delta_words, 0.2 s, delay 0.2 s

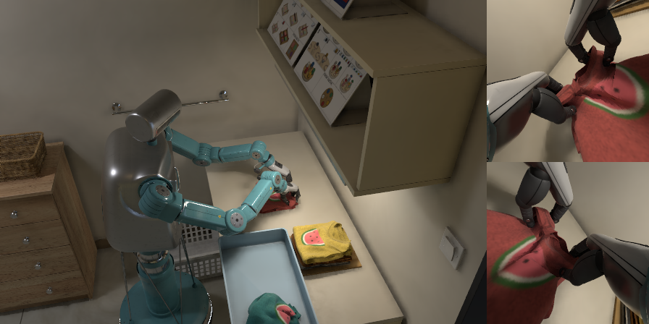R 164 1352 1498, 2 100 1, 85 -2 53, 3, tips 16 41 122, 21 58 124, 4 60 124. L 138 1350 1612, 3 100 0, -100 3 9, 3, tips 16 -41 122, 20 -58 124, 4 -60 124. Base. Camera 1378, -2 60 80, 100 3 0

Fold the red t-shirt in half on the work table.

R left 6 up 37 near 3 tipaway 1 tipright 4 close 3t501510496i500493497m500498499 L left 13 up 35 away 1 tipaway 1 cw 1 tipright 4 close 3t501492497i500507498m500502499 B500500500
